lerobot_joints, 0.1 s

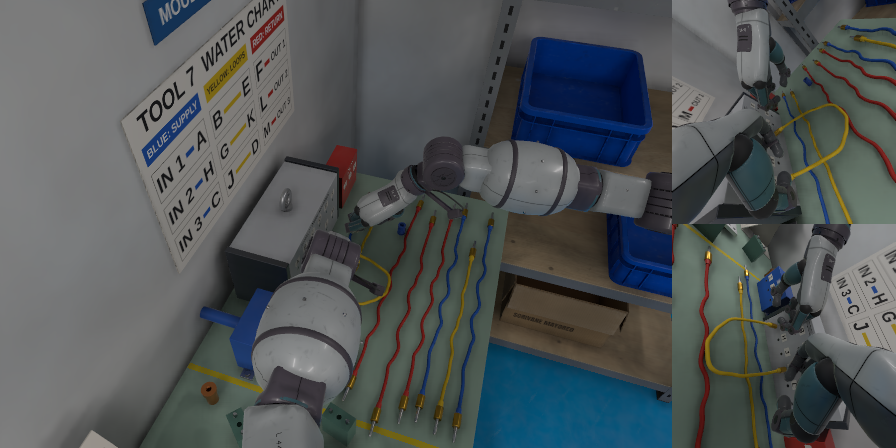R joints 41 42 -39 93 52 -52 -40, 754 -251 113, 40 -22 -89, 48 88 0, 14, tips 24 34 133, 26 82 135, 9 55 93. L joints 73 25 -88 85 51 -43 1, 744 -70 99, 27 13 -96, -45 89 0, 14, tips 24 -34 133, 26 -82 135, 9 -55 93. Torso joints 569. Base. Camera 317 416 961, 43 -53 -73, -78 -62 0
{"right_j1.pos": 40.9, "right_j2.pos": 42.2, "right_j3.pos": -39.5, "right_j4.pos": 93.3, "right_j5.pos": 52.1, "right_j6.pos": -52.2, "right_j7.pos": -39.7, "right_grip.pos": 12, "right_thumb_x.pos": 24.0, "right_thumb_y.pos": 34.2, "right_thumb_z.pos": 133.3, "right_index_x.pos": 25.7, "right_index_y.pos": 82.3, "right_index_z.pos": 135.3, "right_middle_x.pos": 8.6, "right_middle_y.pos": 54.6, "right_middle_z.pos": 92.6, "left_j1.pos": 73.1, "left_j2.pos": 24.7, "left_j3.pos": -87.8, "left_j4.pos": 85.0, "left_j5.pos": 50.9, "left_j6.pos": -43.3, "left_j7.pos": 1.5, "left_grip.pos": 12, "left_thumb_x.pos": 24.3, "left_thumb_y.pos": -33.9, "left_thumb_z.pos": 133.3, "left_index_x.pos": 25.8, "left_index_y.pos": -82.1, "left_index_z.pos": 135.1, "left_middle_x.pos": 8.8, "left_middle_y.pos": -54.6, "left_middle_z.pos": 92.8, "t1.pos": 569.0, "forward.pos": 0.0, "left.pos": 0.0, "turn_left.pos": 0.0}

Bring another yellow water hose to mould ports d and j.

{"right_j1.pos": 41.7, "right_j2.pos": 42.9, "right_j3.pos": -38.0, "right_j4.pos": 94.0, "right_j5.pos": 51.7, "right_j6.pos": -54.4, "right_j7.pos": -35.9, "right_grip.pos": 22, "right_thumb_x.pos": 24.0, "right_thumb_y.pos": 24.4, "right_thumb_z.pos": 134.8, "right_index_x.pos": 24.7, "right_index_y.pos": 92.1, "right_index_z.pos": 136.3, "right_middle_x.pos": 8.6, "right_middle_y.pos": 54.6, "right_middle_z.pos": 92.7, "left_j1.pos": 72.4, "left_j2.pos": 26.2, "left_j3.pos": -84.9, "left_j4.pos": 93.2, "left_j5.pos": 40.7, "left_j6.pos": -53.8, "left_j7.pos": 17.3, "left_grip.pos": 23, "left_thumb_x.pos": 23.8, "left_thumb_y.pos": -24.2, "left_thumb_z.pos": 134.3, "left_index_x.pos": 24.2, "left_index_y.pos": -91.8, "left_index_z.pos": 136.1, "left_middle_x.pos": 8.7, "left_middle_y.pos": -54.3, "left_middle_z.pos": 92.2, "t1.pos": 569.1, "forward.pos": 0.2, "left.pos": 0.1, "turn_left.pos": 0.0}
